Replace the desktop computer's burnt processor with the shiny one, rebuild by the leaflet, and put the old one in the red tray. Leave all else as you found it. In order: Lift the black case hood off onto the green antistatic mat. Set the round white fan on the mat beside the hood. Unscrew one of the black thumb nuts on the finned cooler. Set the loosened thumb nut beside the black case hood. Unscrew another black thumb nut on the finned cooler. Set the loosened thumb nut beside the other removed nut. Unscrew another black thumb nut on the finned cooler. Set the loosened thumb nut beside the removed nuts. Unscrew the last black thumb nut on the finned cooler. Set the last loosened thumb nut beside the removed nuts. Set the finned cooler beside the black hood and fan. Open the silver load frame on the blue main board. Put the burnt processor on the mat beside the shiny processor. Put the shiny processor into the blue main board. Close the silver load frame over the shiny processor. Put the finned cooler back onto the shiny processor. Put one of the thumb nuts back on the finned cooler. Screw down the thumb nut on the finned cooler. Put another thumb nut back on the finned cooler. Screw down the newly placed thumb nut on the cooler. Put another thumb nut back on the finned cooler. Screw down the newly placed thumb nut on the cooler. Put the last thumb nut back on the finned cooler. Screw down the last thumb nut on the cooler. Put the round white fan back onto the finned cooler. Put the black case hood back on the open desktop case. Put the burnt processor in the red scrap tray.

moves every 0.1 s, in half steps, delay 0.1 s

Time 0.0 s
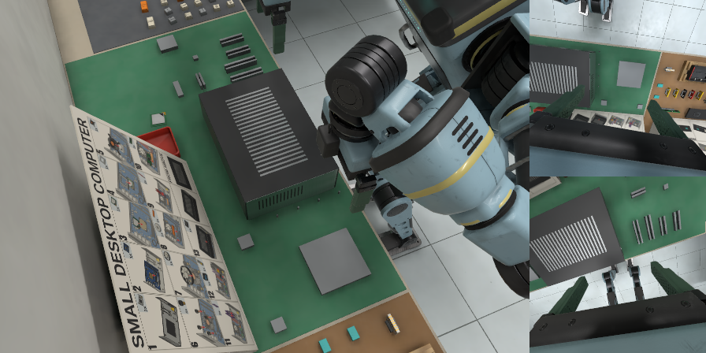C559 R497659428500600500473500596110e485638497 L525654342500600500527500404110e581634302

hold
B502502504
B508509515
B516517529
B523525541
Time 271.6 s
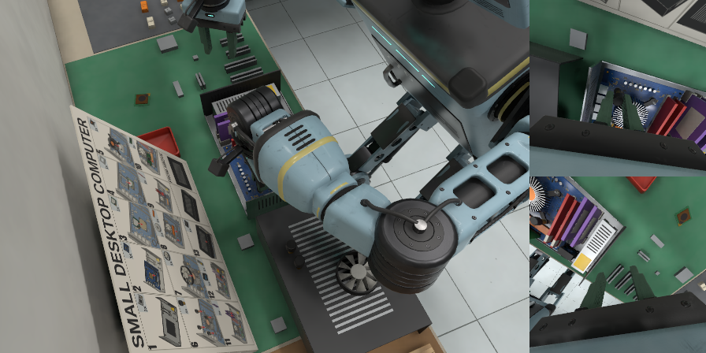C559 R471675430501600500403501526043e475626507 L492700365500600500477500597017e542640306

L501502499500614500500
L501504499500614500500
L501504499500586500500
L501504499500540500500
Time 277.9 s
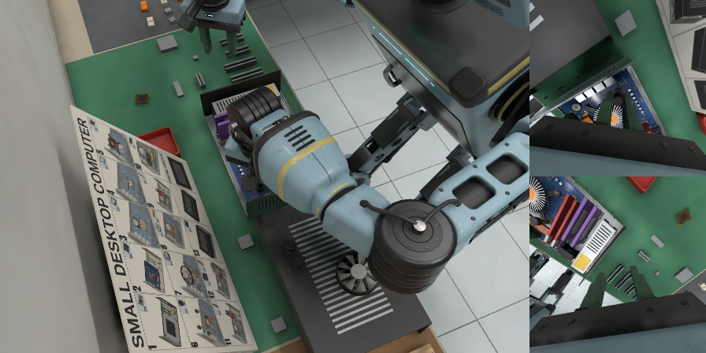C559 R471675430501600500403501526043e475625507 L492700365500600500417500556017e542640306

L501502499500616500500e499500501
L501502499500618500500
L501502499500616500500
L501502499500616500500
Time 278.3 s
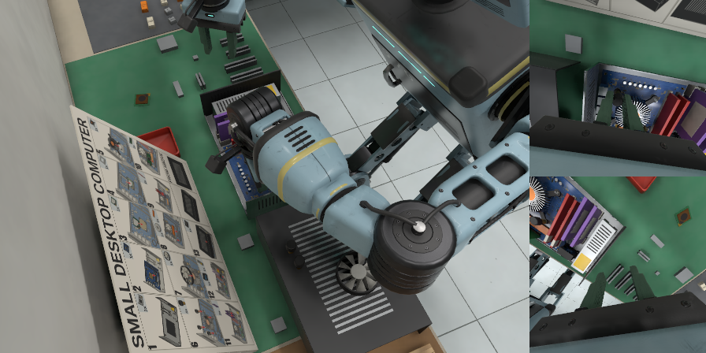C559 R471675430501600500403501526043e475625507 L492700365500600500476500597017e542641306

L501502499500616500500e499498501
L500502500500606500500
L500500500500564500500
L500500500500524500500
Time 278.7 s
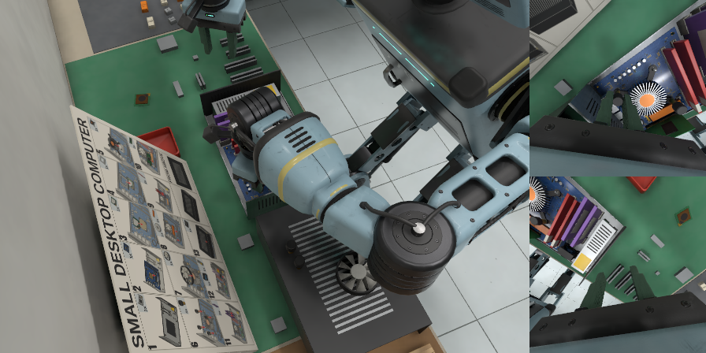C559 R471675430501600500403501526043e475625507 L492700365500600500553500585017e542641306

hold
hold
hold
L500500500500502500515
L500500500500502500509
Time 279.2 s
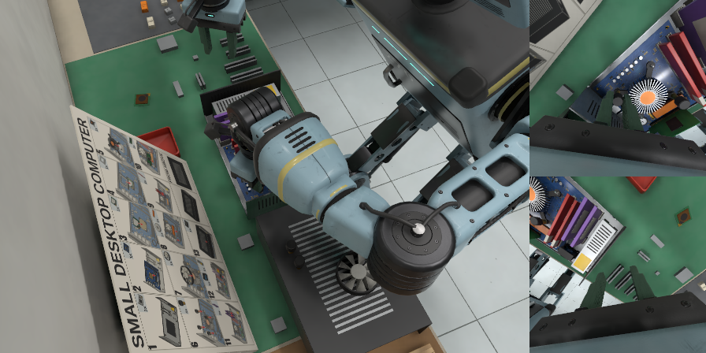C559 R471675430501600500403501526043e475625507 L492700365500600500555500584019e542641306

L500500500500500500500
hold
L500496500500498500500
L501476499500494500500
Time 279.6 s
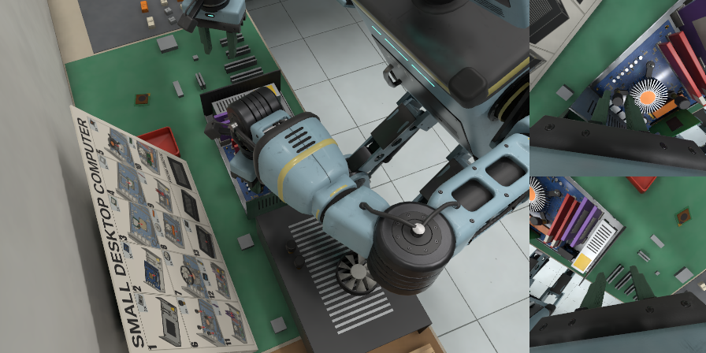C559 R471675430501600500403501526043e475625507 L492700365500600500555500584026e542641306

L501456493500482500500
L505446480500452500500
L510450468500424500500e521468476
Re500502500 L514462461500408500500e527470473
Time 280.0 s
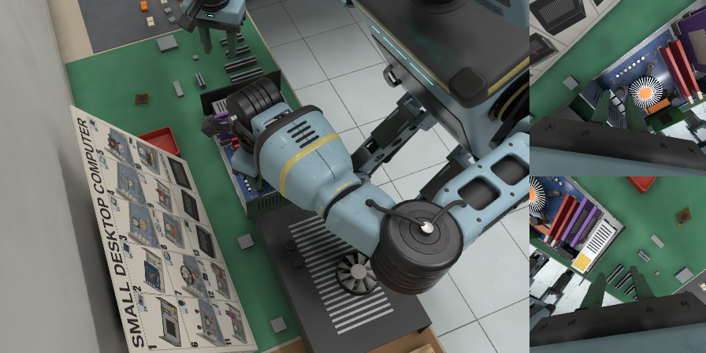C559 R471675430501600500403501526043e475626507 L493691362500600500532500595026e544636303

L516478458500402500500e527480473
L517482451500398500500e535480467
L521490444501398499500e536488463
L522484439500398500500e545484462
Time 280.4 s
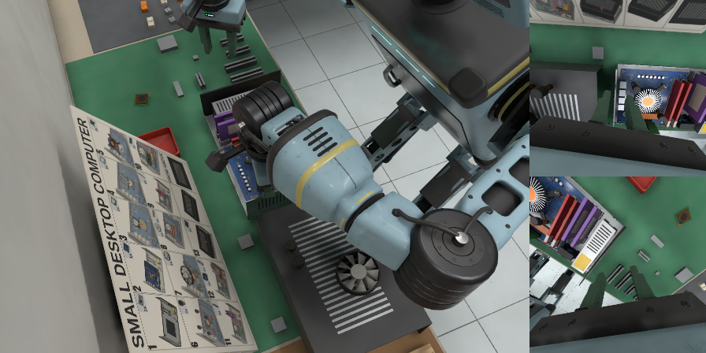C559 R471675430501600500403501526043e475625507 L496686352500600500461500592026e552632296

L525486439499398499500
L525482439499396499500
L524486438500398500500e549488466
L522486437500398500500e548486471
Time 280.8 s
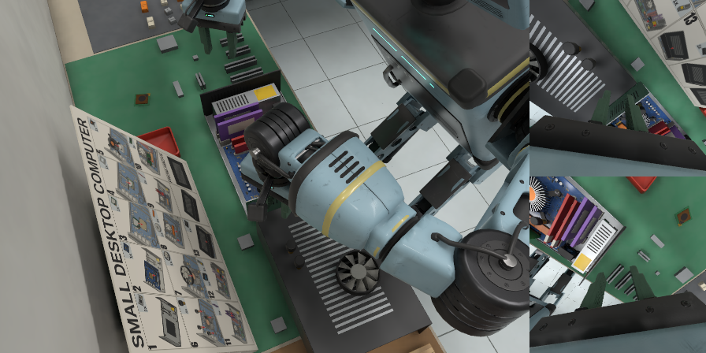C559 R471675430501600500403501526043e475626507 L501683339500600500408500539026e562629288

L520486440500402500500e543486477
L518488447500414497500e540488480
L513488458500432500500
L507494477500462500500
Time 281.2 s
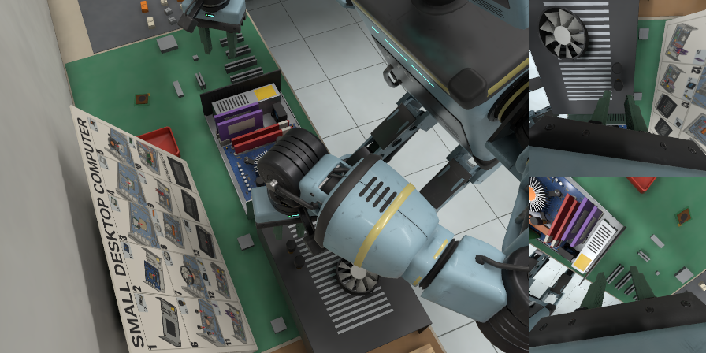C559 R471675430501600500403501526043e475626507 L506680327500600500404500473026e571627284

L504498493
hold
hold
Re499512499 L497520503500500500506
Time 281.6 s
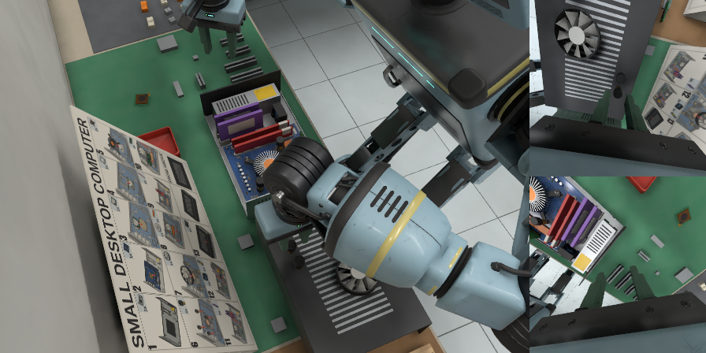C559 R471675430501600500403501526043e475626507 L506679325500600500407500463026e572627283

L493538505
L494542503
L497528500500500500497
L501520501
